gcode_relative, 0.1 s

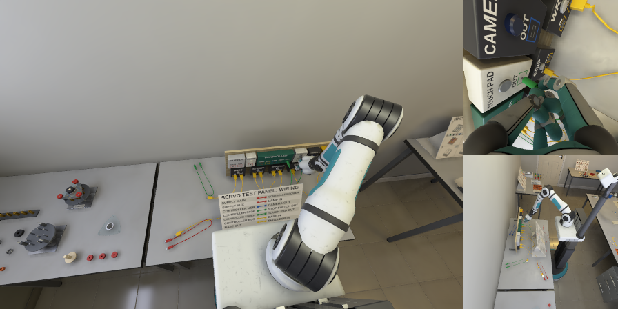R 538 -314 970, 50 -1 -87, -68 61 -40, 18, tips 0 32 85, 7 -3 143, -5 -10 125, -5 5 142, 18 6 101. Base. Camera 15 174 1875, 59 -9 -80, -14 -99 0

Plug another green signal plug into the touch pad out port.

G91 G1 X2.8 Y-0.4 Z1.1 A0.0 B0.0 C0.0 S22.9
